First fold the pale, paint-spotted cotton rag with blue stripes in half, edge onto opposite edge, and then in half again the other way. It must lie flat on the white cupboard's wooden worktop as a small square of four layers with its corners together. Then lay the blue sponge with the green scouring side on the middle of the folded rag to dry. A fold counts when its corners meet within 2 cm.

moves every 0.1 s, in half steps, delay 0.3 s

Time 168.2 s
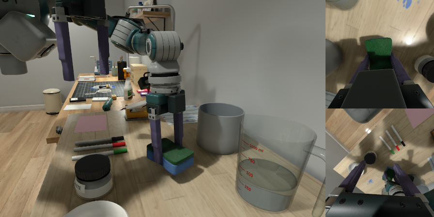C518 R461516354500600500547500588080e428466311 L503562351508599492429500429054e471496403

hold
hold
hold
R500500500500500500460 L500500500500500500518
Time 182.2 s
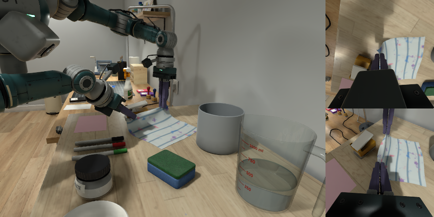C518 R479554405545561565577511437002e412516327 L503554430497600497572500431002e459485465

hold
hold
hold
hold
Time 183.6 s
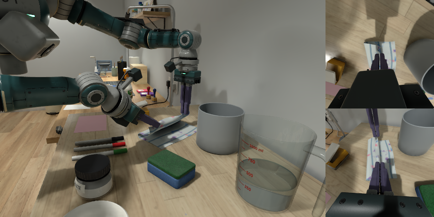C518 R497558389558556560559522422002e415513328 L520559415499600500573500432002e472496439

hold
hold
hold
R500500500
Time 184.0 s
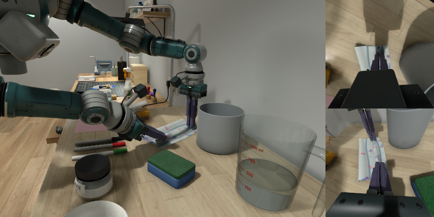C518 R500564386562554557552525419002e415513331 L523567412501600501573500432002e473497434

hold
R500498500500500500540 L500500500502498501538
R500496500500500500540 L502498501
R500494500500500500540 L500498500500500500500
R500492500500500500540 L500498500
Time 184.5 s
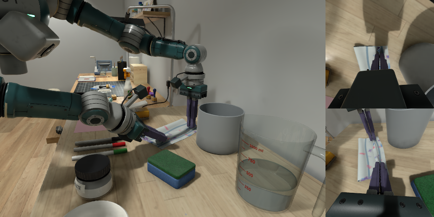C518 R500564386562554557552525419002e415513331 L523567412501600501573500432002e473497433

R500492500500500500539 L500496500
R500492500
R497478497 L499480502
R492454493 L496456507
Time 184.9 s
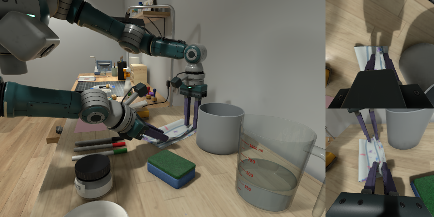C518 R500563386562554557552525419024e415513330 L523566412501600501573500432033e473497433

R472444474494494500500 L497448510501512498500
R443450448480486502500 L499468510501536496500
R417462423472480504500 L499488508500554494500
R406468413469476505500 L500498506500562494500
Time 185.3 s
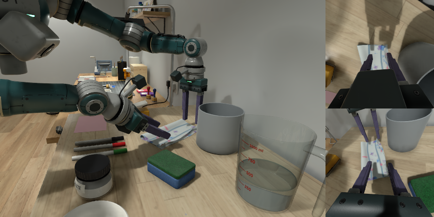C518 R498555384561555557553524419045e413514324 L523559413502600502572500430040e473495437

R403472415471476505500 L502498507500564494500
R407474418471476505500 L502498507502564494500
R418478428475480505500 L499500508501562492500
R431482438478482503500 L501500509501564492500e491488529
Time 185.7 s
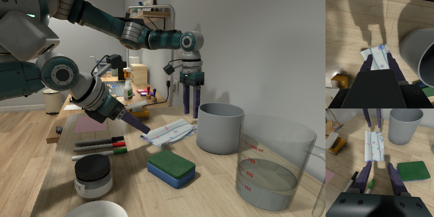C518 R480548368552568552564509424045e404512304 L523558415507600500538497408040e471494443

R453488458486488504500 L501500511501564492500
R479494481 L501500509500564494500
L499502508500562494500
L501502509500562494500
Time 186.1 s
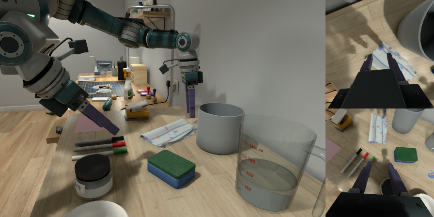C518 R467544355546576547572500430045e397506292 L524557417512599497495497400040e470493448

L501500509501564492500
L501502509501564492500
L499500508502550494500
L499500504501526498500
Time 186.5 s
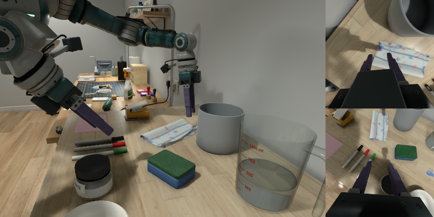C518 R466544355544576547572500431045e397505292 L524558418513599491453498412040e468492451

R498500499
hold
R500500500498500499500
hold
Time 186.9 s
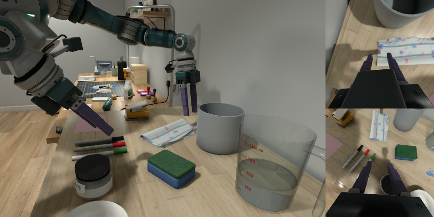C518 R466544355544576547572500431045e397505292 L523558419514598488434500425040e467491453

hold
L500504500
L502524501
L503544503
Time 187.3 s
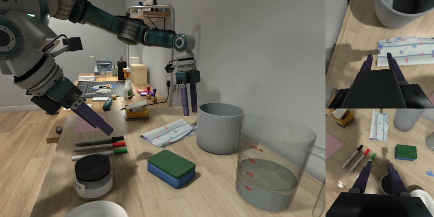C518 R466544355545577546572499431045e397505292 L524558419514598488434500425040e467491453

L501552504500502500500
L501544504
L501526503
L502512501
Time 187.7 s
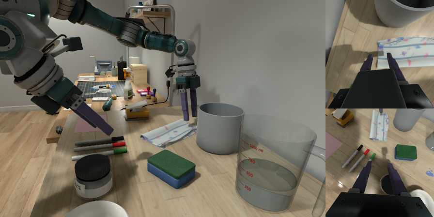C518 R466544355545577546572499431045e397505292 L524565420513598488434500425040e467494451

L501506498
L501506498
hold
hold
